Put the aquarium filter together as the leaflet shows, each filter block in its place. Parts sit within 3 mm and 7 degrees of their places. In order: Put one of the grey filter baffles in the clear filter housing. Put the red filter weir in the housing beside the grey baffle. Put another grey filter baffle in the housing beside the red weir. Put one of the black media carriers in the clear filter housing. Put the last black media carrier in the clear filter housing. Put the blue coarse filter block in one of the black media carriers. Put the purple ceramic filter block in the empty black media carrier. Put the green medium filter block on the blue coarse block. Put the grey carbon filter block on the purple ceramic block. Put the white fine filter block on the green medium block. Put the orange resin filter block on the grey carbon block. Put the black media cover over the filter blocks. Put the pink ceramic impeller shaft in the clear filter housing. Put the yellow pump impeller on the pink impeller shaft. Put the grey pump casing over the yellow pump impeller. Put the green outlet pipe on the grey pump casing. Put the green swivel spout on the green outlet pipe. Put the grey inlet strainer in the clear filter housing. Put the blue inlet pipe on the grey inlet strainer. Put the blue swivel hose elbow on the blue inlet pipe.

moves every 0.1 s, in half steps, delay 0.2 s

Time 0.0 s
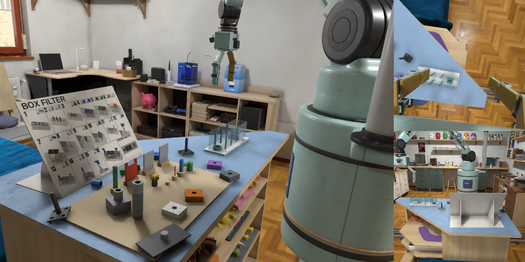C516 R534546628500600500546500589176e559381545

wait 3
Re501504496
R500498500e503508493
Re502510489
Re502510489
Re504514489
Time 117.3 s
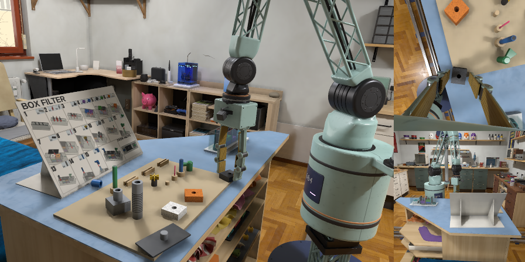C516 R534601493500600500433500575064e560401501

hold
hold
hold
hold
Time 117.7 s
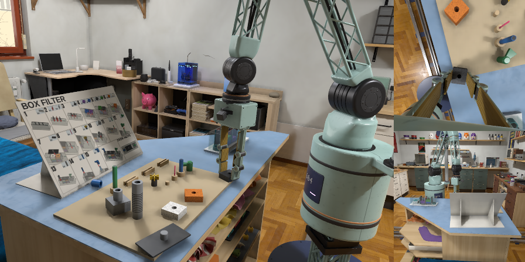C516 R534601493500600500433500575046e560401501

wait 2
R500486500
R501468504500502500500
R503450526500512500500
R504442552500524500500
R506444578500532498500
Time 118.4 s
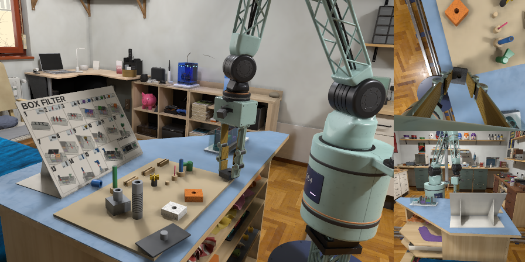C516 R534597494500600500434500575046e566397504

R509454594502536498500
R509466602504538497500
R509470604504538499500
R507474604506538499500
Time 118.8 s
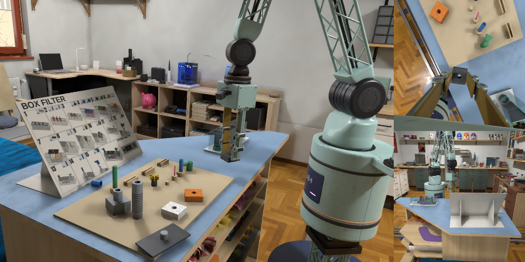C516 R536586510500600498453502588046e577390520

R509476604506538499500
R509480602507540497500
R511480602507538497500
R509480602508538499500
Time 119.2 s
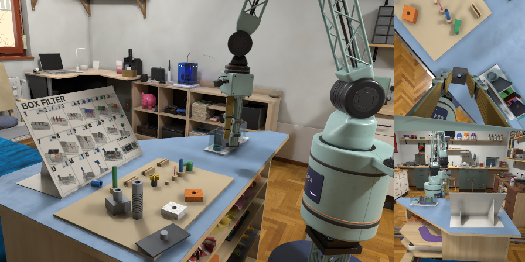C516 R537581531499600497479503598046e584387533

R509480602506538499500
R507478604506540499500
R507480604506538497500
R510482606506538497500
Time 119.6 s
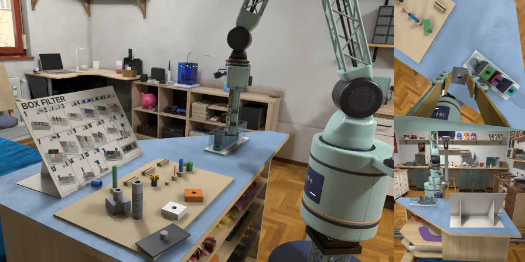C516 R539576552499600497506503600046e590385543

R510488606506538497500
R509494602507534497500
R507502590507530497500
R505514572507524497500
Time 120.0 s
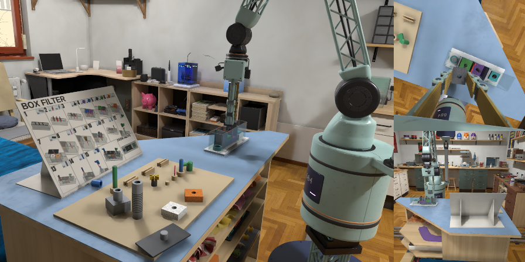C516 R541573573499600497533504594046e594385553

R504522552506518499500
R502524530506512499500
R501520514504508499500
hold
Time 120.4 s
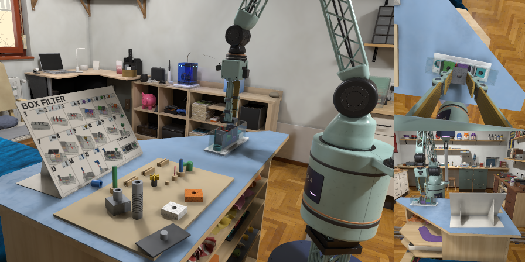C516 R542576586500600498547502588046e591388560

hold
hold
hold
hold
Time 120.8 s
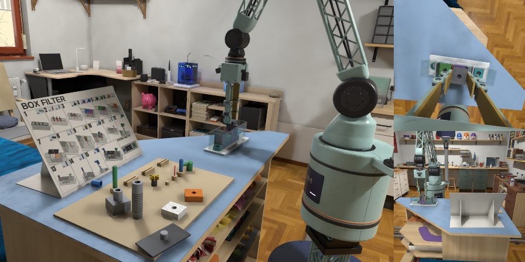C516 R542577587500600500549500587046e589388560

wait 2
R500502500
R502508502502500502500
R502510502
R502512502
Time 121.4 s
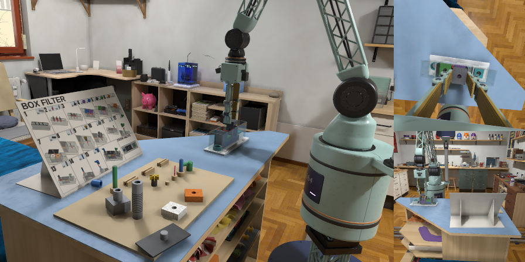C516 R542578587500600500549500587046e589388561

R500510500
R500512500
R500510500
R500510500
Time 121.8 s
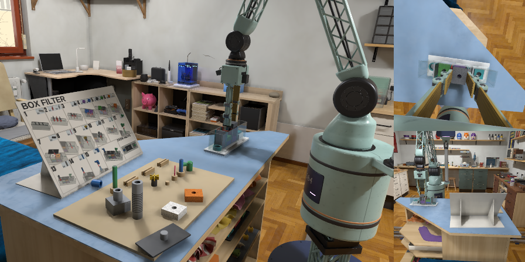C516 R542580588499600501549500587046e587389562

R500506500
R500506500
hold
hold
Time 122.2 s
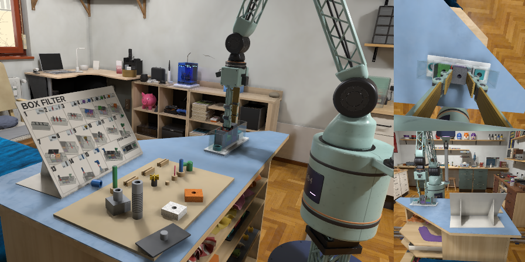C516 R542582588499600501549500587046e586390562

R502500500
hold
R500500500
R500500500500500500514
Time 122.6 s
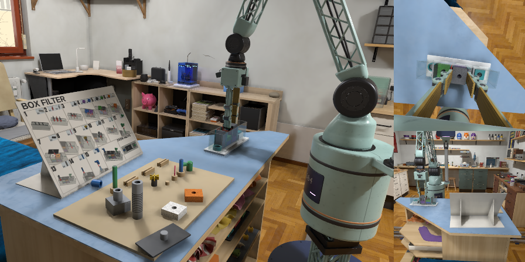C516 R542582588499600501549500587046e585390563

R500500500500500500513
R500500500
hold
hold
hold
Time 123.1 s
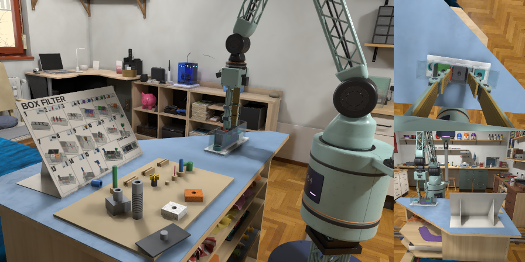C516 R542582588499600501549500587059e585390563

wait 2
R499484496500500500507
R496470489
R486464458
R476476427
R467488400
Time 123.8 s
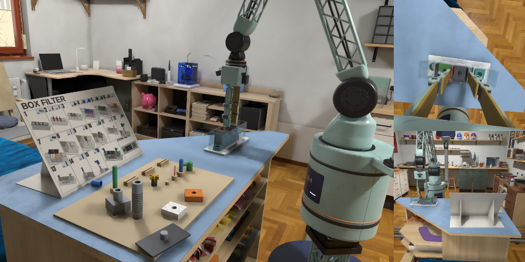C516 R541577584499600501549500587066e589388558

R465498391498498500500
R464506385
R466508384
R464510385
